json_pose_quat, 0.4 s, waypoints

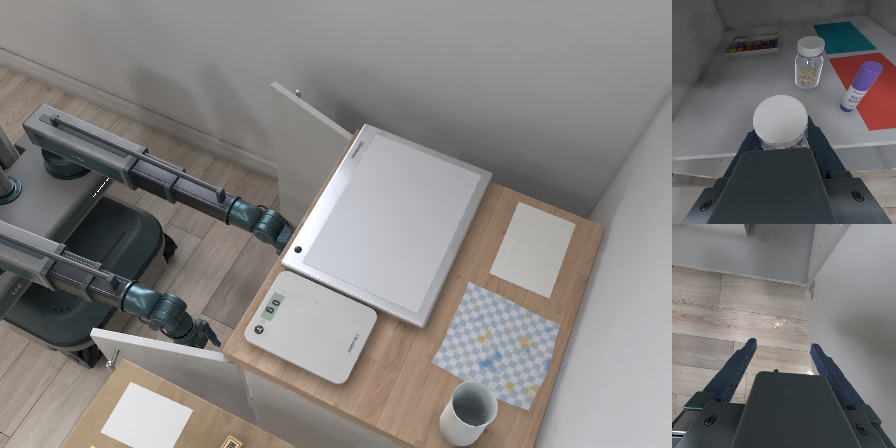R 655 -129 352, 27 1 -96, 5 -100 0, 80. L 879 168 445, 82 0 -57, 0 -100 0, 53. Camera 1172 -545 1997, -21 48 -85, 90 44 3
{"right": {"position": [0.655, -0.129, 0.352], "rotation": [0.004, -0.990, -0.027, -0.137], "gripper": 0.080}, "left": {"position": [0.879, 0.168, 0.445], "rotation": [0.002, -0.886, 0.000, -0.463], "gripper": 0.053}}

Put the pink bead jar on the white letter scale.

{"left": {"position": [0.755, 0.166, 0.445], "gripper": 0.043}}
